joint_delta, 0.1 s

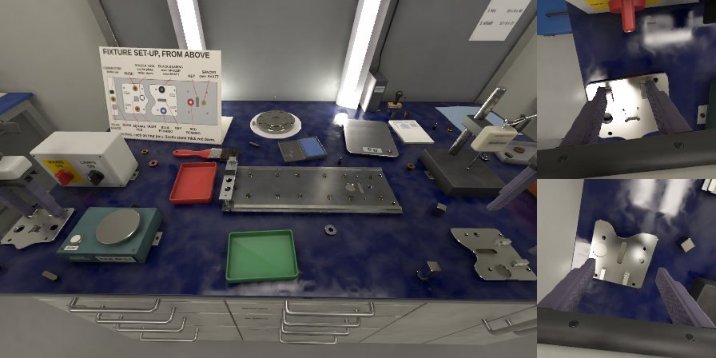R joints 122 85 -120 98 -86 91 -83, 391 -498 104, 0 1 -100, 99 10 0, 90. L joints 97 65 -113 60 101 -77 -5, 484 573 25, 0 0 -100, 4 -100 0, 58. Torso joints 375. Base. Head 0 46. Camera 150 -1 485, 70 0 -72, 0 -100 0

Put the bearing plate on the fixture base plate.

R500524507494483511513500 L499499500498501501499490 B500500500
